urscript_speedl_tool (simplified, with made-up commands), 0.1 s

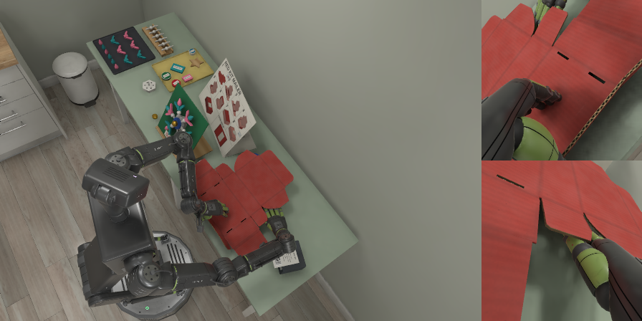R 310 1592 493, 9 98 15, -28 -12 95, 30, tips 56 104 74, 27 144 97, 4 153 102, -18 145 97, -40 123 85. L 29 1556 519, 0 100 0, -96 0 -29, 96, tips 15 14 122, 21 -104 125, 4 -107 125, -12 -107 122, -27 -101 104. Base. Camera 2444, 9 88 47, 100 -10 0

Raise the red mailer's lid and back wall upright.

right: speedl(in_tool([0.000, 0.000, 0.000, 0.00, 0.00, 0.00]), a=5)
right: rq_move(175)
right: set_thumb([0.000, 0.000, 0.000])
right: set_index([0.000, 0.000, 0.000])
right: set_middle([0.000, 0.000, 0.000])
right: set_ring([0.000, 0.000, 0.000])
right: set_little([0.000, 0.000, 0.000])
left: speedl(in_tool([0.002, -0.001, 0.030, 0.00, 0.00, 0.00]), a=5)
left: rq_move(0)
left: set_thumb([0.000, 0.000, 0.000])
left: set_index([0.000, 0.000, 0.000])
left: set_middle([0.000, 0.000, 0.000])
left: set_ring([0.000, 0.000, 0.000])
left: set_little([0.000, 0.000, 0.000])
set_base([0.000, 0.000, 0.00])
